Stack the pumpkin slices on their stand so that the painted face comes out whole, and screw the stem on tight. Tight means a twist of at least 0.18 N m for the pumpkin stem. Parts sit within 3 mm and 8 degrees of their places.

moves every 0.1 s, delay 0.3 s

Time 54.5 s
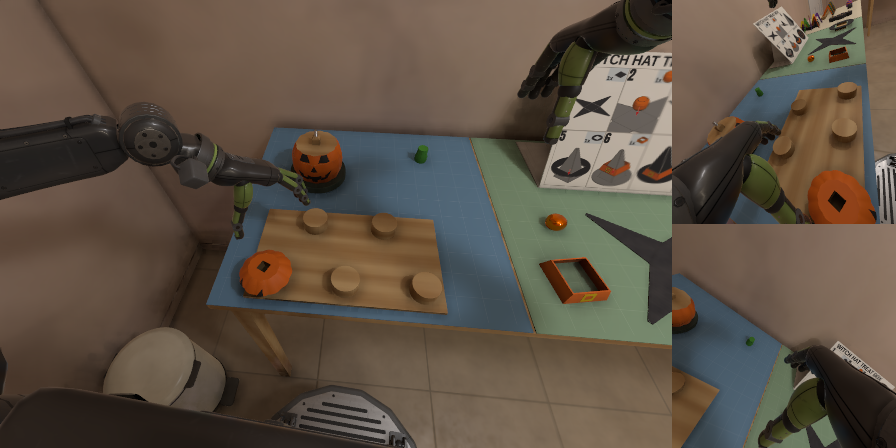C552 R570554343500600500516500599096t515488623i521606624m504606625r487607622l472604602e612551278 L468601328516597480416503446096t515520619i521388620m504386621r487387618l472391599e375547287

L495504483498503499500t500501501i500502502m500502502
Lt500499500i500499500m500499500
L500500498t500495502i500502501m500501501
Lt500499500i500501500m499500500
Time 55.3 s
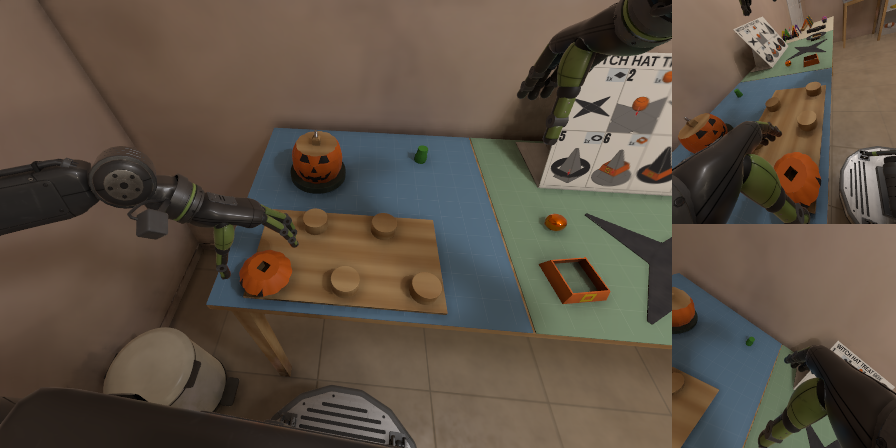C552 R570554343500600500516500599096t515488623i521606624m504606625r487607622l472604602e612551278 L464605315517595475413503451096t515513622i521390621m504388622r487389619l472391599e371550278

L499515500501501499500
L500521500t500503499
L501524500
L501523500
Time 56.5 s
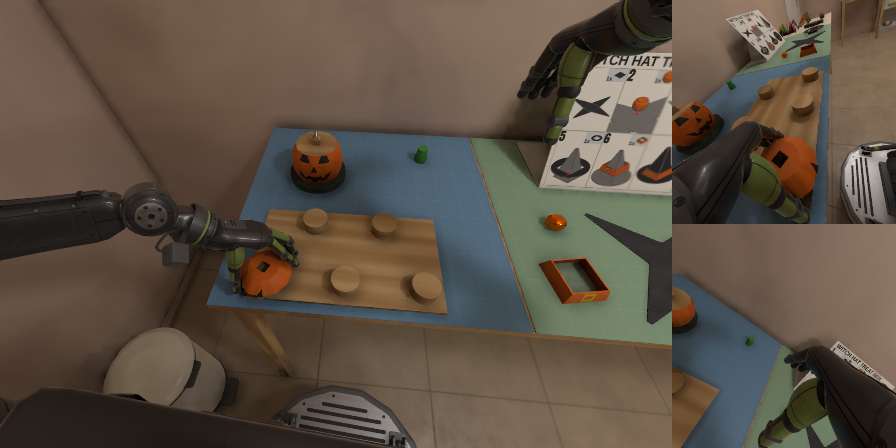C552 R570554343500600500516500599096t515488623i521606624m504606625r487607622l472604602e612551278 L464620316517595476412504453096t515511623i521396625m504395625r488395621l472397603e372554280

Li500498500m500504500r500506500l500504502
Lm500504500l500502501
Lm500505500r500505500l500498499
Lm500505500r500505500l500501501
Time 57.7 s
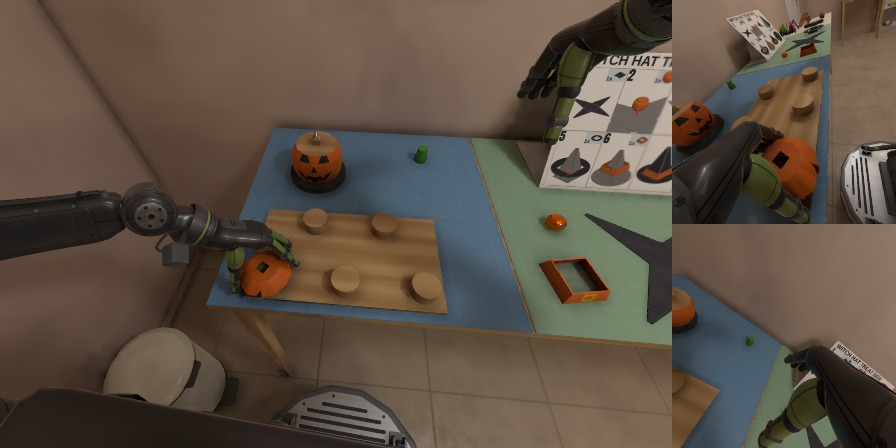C552 R570554343500600500516500599096t515488623i521606624m504606625r487607622l472604602e612551278 L464620316517595476412504453094t515512623i521395624m504412626r488416621l472405607e372554280

Lm500503500
Lt500488503i500509502m500509500r500504500l500501500
L500497499
L500496499
L500495499t500486503i499506501m501505500l499497499
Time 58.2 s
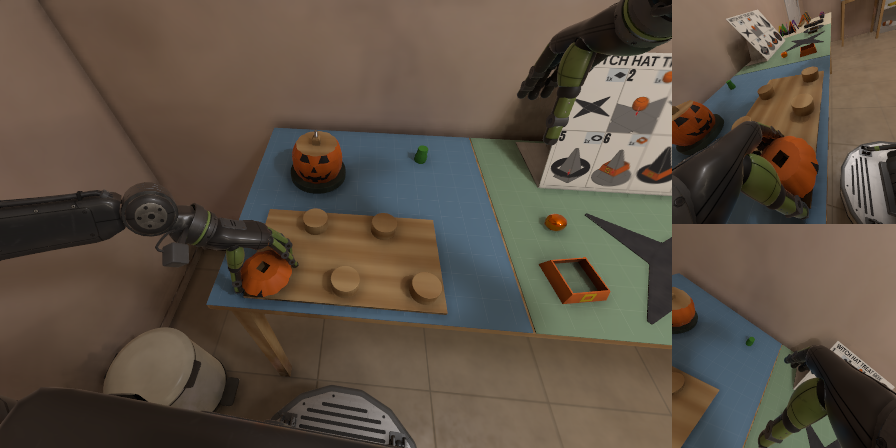C552 R570554343500600500516500599096t515488623i521606624m504606625r487607622l472604602e612551278 L464620316517595476412504453088t515508624i521398625m504412625r488409621l473411609e372554280

L500495499
L500496499
hold
hold
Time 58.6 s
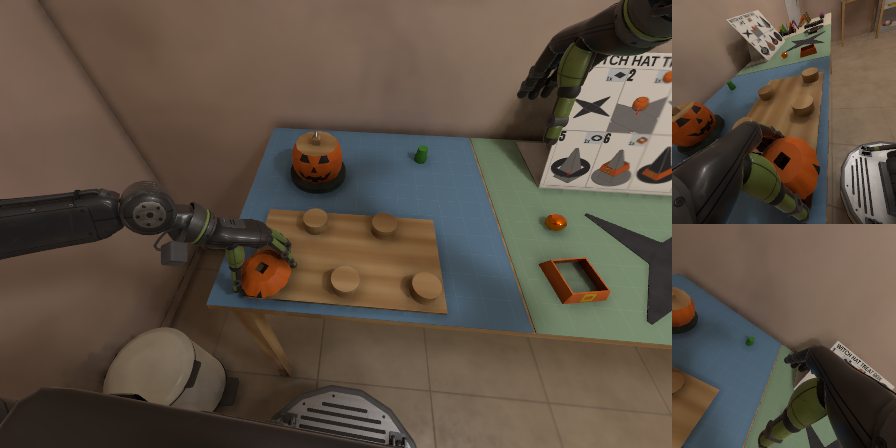C552 R570554343500600500516500599096t515488623i521606624m504606625r487607622l472604602e612551278 L464619316517596476412504453085t515507624i521400625m504415625r488412621l473414610e372553280

L501500499t500492502i499505501m500503500l499498499
Lt500497501i500502501m500501500l500499500
Lt500501500i500499500m500499500r500499500
Lt500502500i500497500m500496500r500496500l500496499
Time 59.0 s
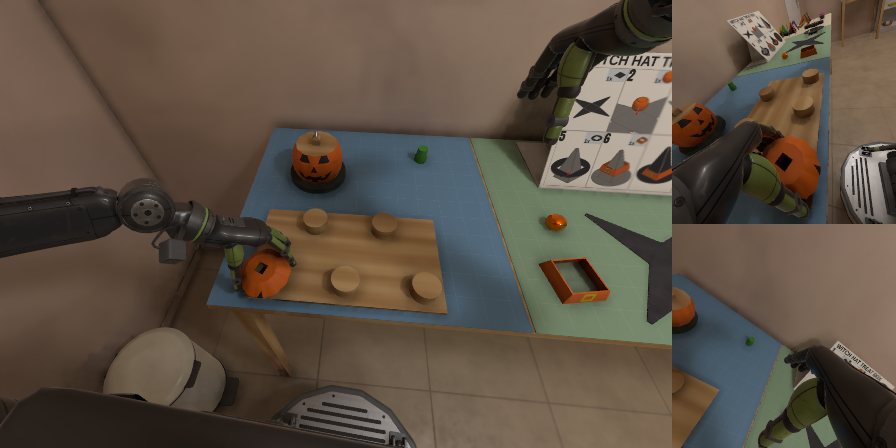C552 R570554343500600500516500599096t515488623i521606624m504606625r487607622l472604602e612551278 L464618316517595476412504453084t515507625i521400625m504415625r488412621l473413610e372553280

Lt500504499i500495499m500494500r500494500l500495498
Lt500515493i500488494m500471496r500475496l499481491
Lt500515492i500488494m500475496r500479497l500483492
Lt500510495r500483496l498481490
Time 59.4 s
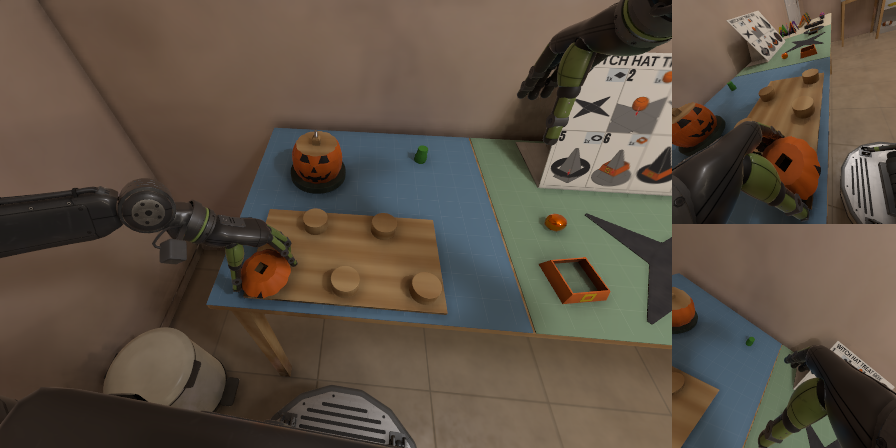C552 R570554343500600500516500599096t515488623i521606624m504606625r487607622l472604602e612551278 L464618316517595476412504453090t515510624i521397625m504412625r488410621l473412609e372553280

Lt500499500
Li500496497r500498499
hold
Lt500499500
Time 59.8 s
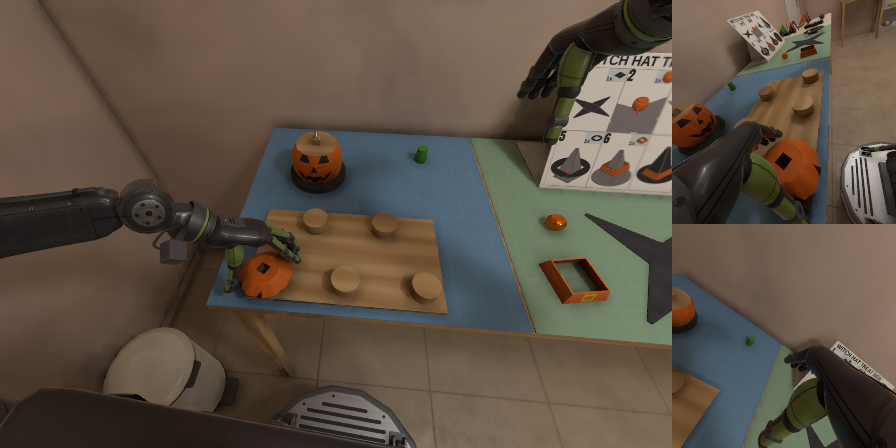C552 R570554343500600500516500599096t515488623i521606624m504606625r487607622l472604602e612551278 L464618316517595476412504453096t515523618i521388622m504386621r488387618l472392599e372553280

hold
L500500499501500499500
L500502498501500498500
L500503497502500497500
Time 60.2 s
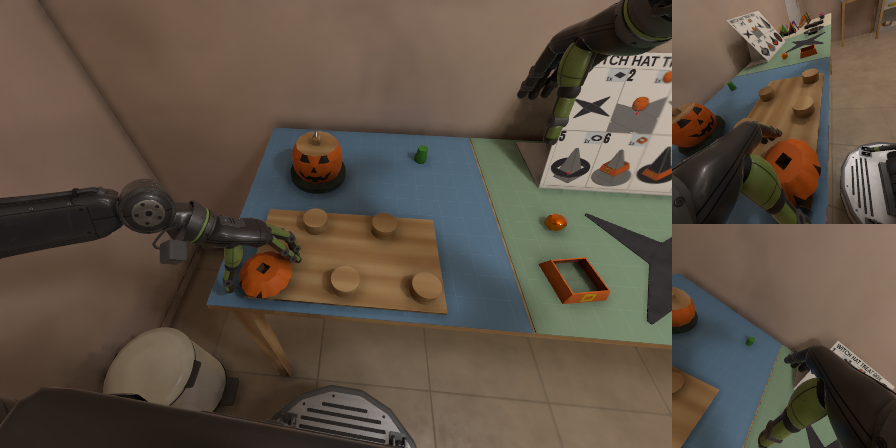C552 R570554343500600500516500599096t515488623i521606624m504606625r487607622l472604602e612551278 L464618316517595476412504453096t515519619i521389622m504386621r488386617l472390599e372553280

L499504497503500496500
L499503497502500496500
L500502497502500497500
L500501499
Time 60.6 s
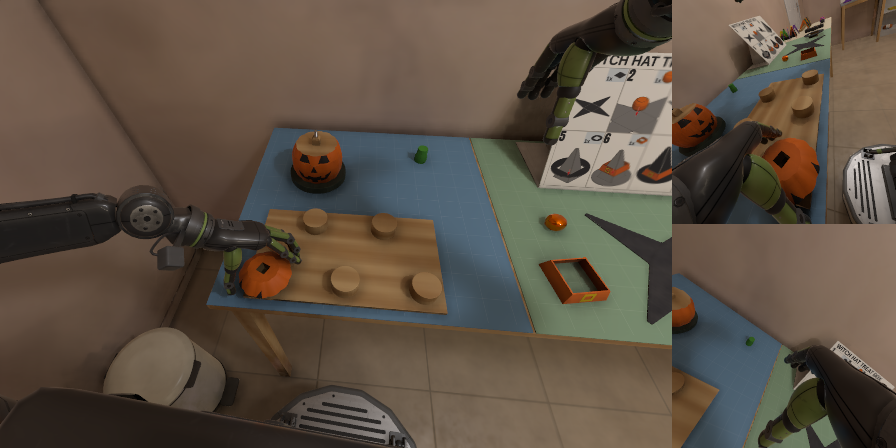C552 R570554343500600500516500599096t515488623i521606624m504606625r487607622l472604602e612551278 L464620315522595479412509453096t515519619i521389622m504386621r488386617l472390599e371554278

hold
hold
Lt500495503i500509504m500505503r500504503l500508505
L501499499t500494503i500510504
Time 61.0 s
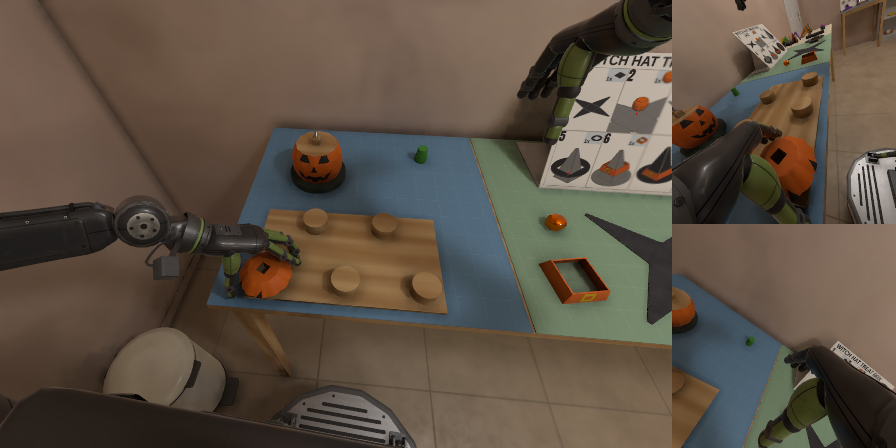C552 R570554343500600500516500599096t515488623i521606624m504606625r487607622l472604602e612551278 L464621315524595480413512453096t515519619i521389622m504386621r488386617l472390599e370555277

Lt500493503m500506503r500505503
Lt500493503i500498500m500506502r500506502l500505503
Lt500499500m500505501r500506501l500505502
Li500497499m500505501r500505501
Lm500505500r500506500
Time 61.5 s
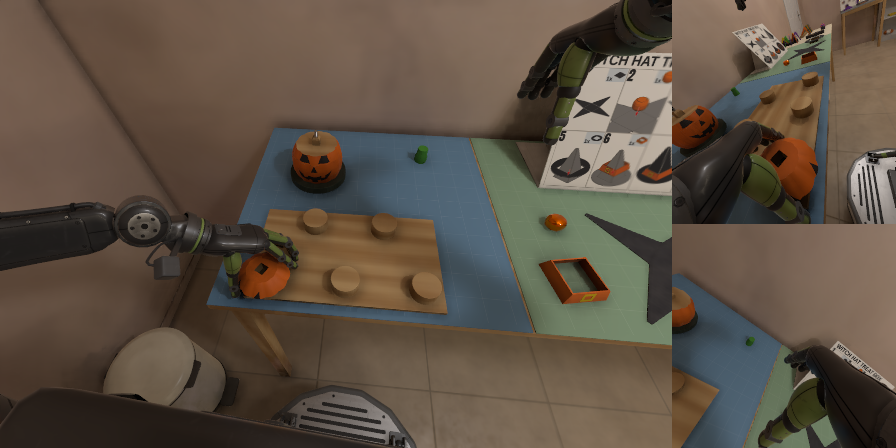C552 R570554343500600500516500599096t515488623i521606624m504606625r487607622l472604602e612551278 L464621315524595480413512453096t515514622i521398625m504392625r488391621l472400605e370555277

Lm500505500r500505500l500508503
Lm500504500r500505500l500512502
Lt500499501m500505500r500505500
Lm500505500r500505500
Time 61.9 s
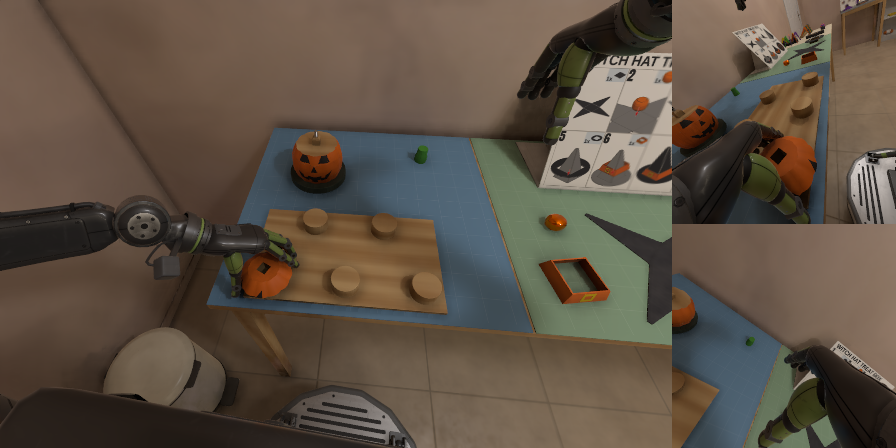C552 R570554343500600500516500599096t515488623i521606624m504606625r487607622l472604602e612551278 L464621315524595480413512453096t515515621i521394624m504399625r488399622l472405607e370555277

Lm500505500r500505500l500506500
Lm500505500r500505500l500507500
Lm500505500r500505500
Lm500501500r500505500l500506500
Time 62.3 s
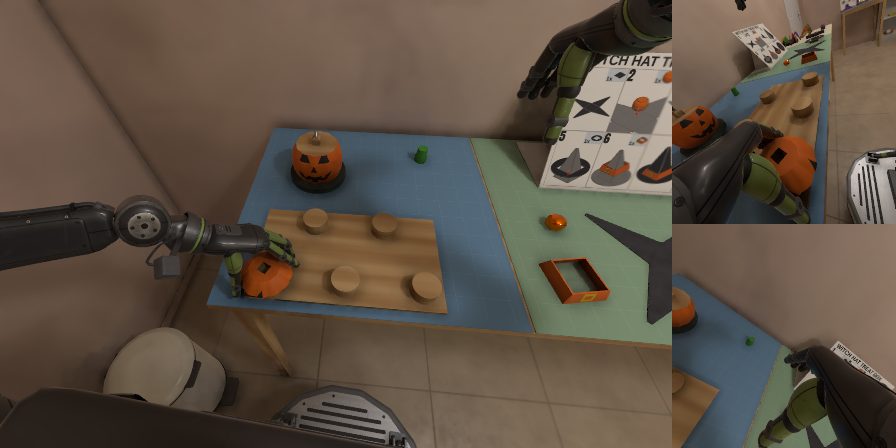C552 R570554343500600500516500599096t515488623i521606624m504606625r487607622l472604602e612551278 L464621315524595480413512453096t515514622i521394624m504405625r488405621l472418609e370555277

Lt500493502i500502501r500497500l500481498
Lt500489503i500505502m500501500
Lt500486504i500506502m500502500
Lt500490503i500506502m500504500
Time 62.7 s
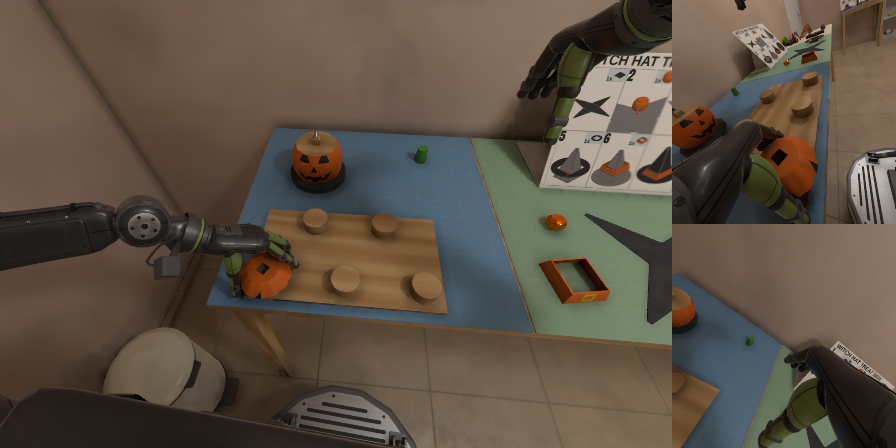C552 R570554343500600500516500599096t515488623i521606624m504606625r487607622l472604602e612551278 L464621315524595480413512453096t515514622i521394624m504408625r488411621l472425609e370555277

Lt500487503i499509503m500508500r500503500l500502501
Lm500507500
hold
hold
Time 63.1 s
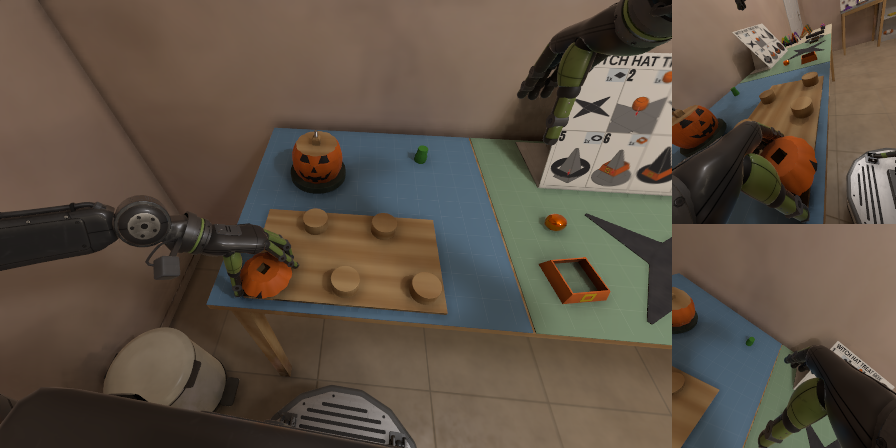C552 R570554343500600500516500599096t515488623i521606624m504606625r487607622l472604602e612551278 L464621315524595480413512453093t515510624i521396625m504408625r488406621l472405607e370555277

hold
L501498499
L501496499
L500495499
L499495499
L499496499
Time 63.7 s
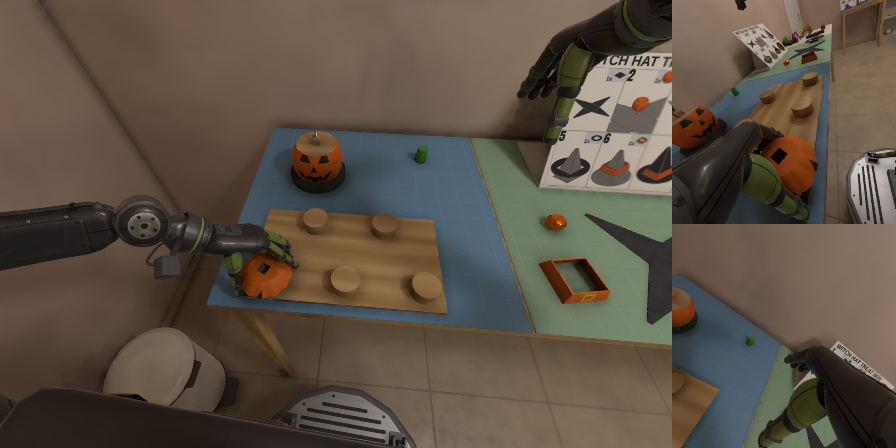C552 R570554343500600500516500599096t515488623i521606624m504606625r487607622l472604602e612551278 L464621315524595480413512453091t515509624i521396625m503409626r488409622l472407608e370554277

hold
hold
Lt499490502i500508502m501505500
hold
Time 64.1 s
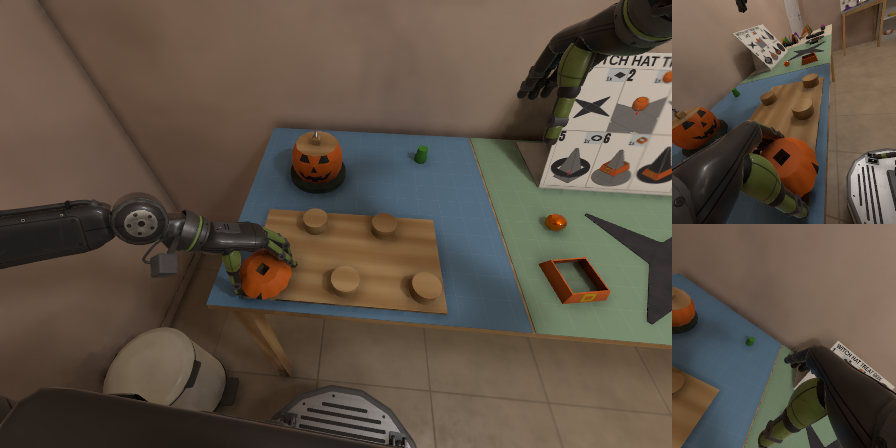C552 R570554343500600500516500599096t515488623i521606624m504606625r487607622l472604602e612551278 L464619315524595480413512453089t515508624i521397625m503410625r488409622l472407608e370554276

hold
L500497499
L501496499
L501495499
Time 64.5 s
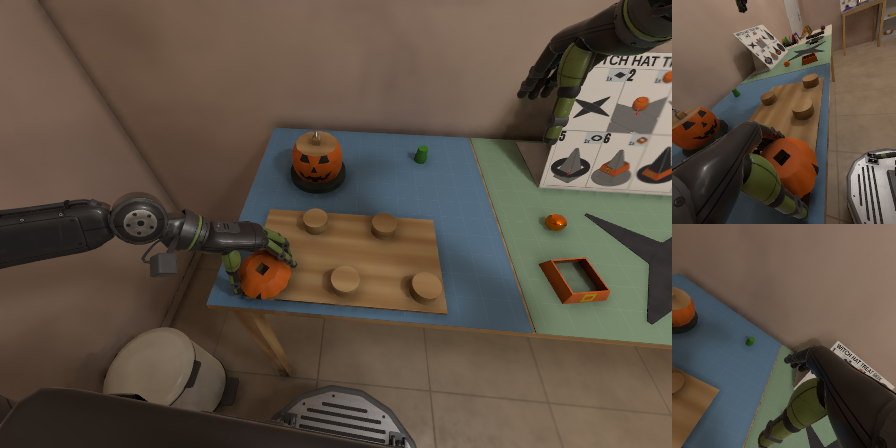C552 R570554343500600500516500599096t515488623i521606624m504606625r487607622l472604602e612551278 L464619315524595480413512453089t514508624i522398625m504411626r488409622l472407608e370554276

L501495499
L500496499
hold
hold
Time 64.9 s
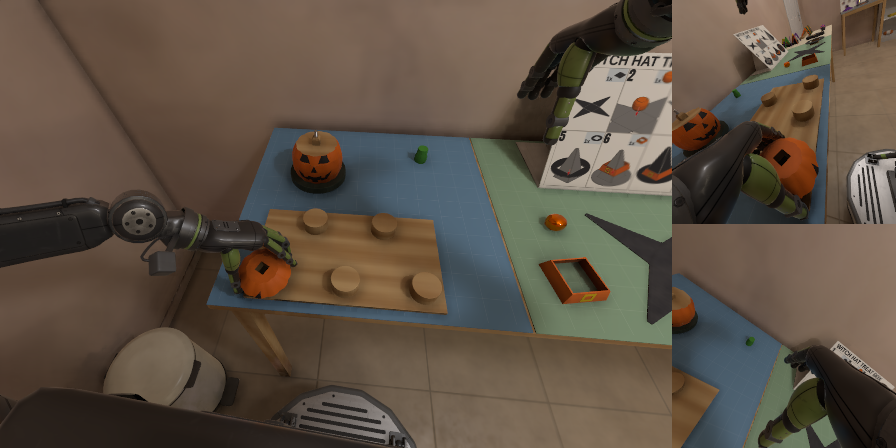C552 R570554343500600500516500599096t515488623i521606624m504606625r487607622l472604602e612551278 L464618315524595480413512453089t514508624i522398625m504411626r488409622l472407608e370554276

L500496499
L500493500t501490503i498507502m501504500
L501487501
L503481502
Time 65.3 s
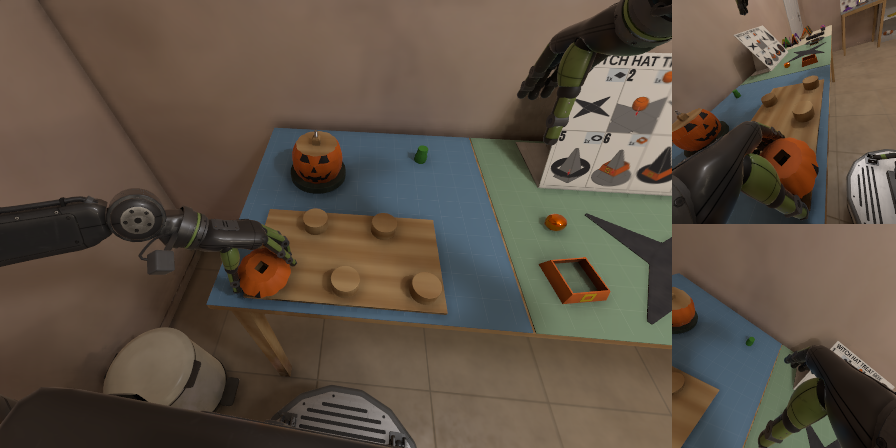C552 R570554343500600500516500599096t515488623i521606624m504606625r487607622l472604602e612551278 L464617315524595480413512453089t514508624i522398625m504411626r488409622l472407608e370554276

L505477508499498500500l500501500
L506476516499497500500t500494501i501502500r500501500e504493512
L507480525499495499500t500495501e507492517
L508484530498494499500t500496500i501501499m499501499r500502500l500501500
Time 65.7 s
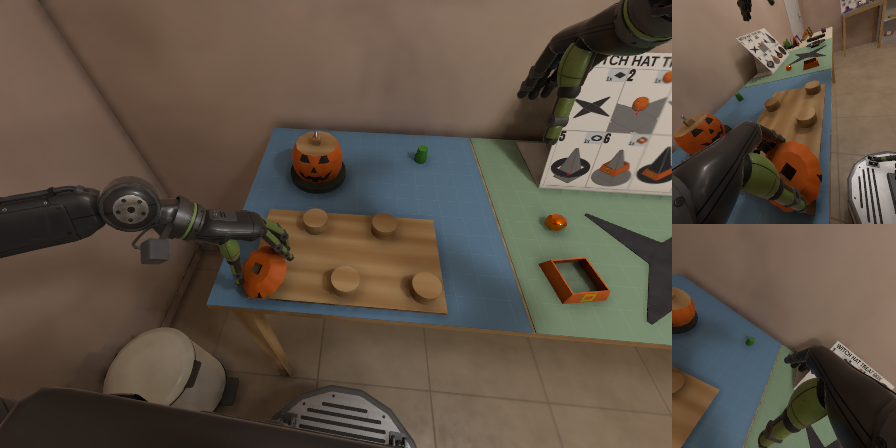C552 R570554343500600500516500599096t515488623i521606624m504606625r487607622l472604602e612551278 L465609318525595480413512451073t515498627i520405627m505414626r488409622l472408608e370553276

L500500498500500500500t500507498i500497498m499505500r500505500l500505501
Li500498498r500505500l500509501
L497502489t500507498i500500499m500505500r500505500
Lt500501499i500504500m500505500r500505500l500506500
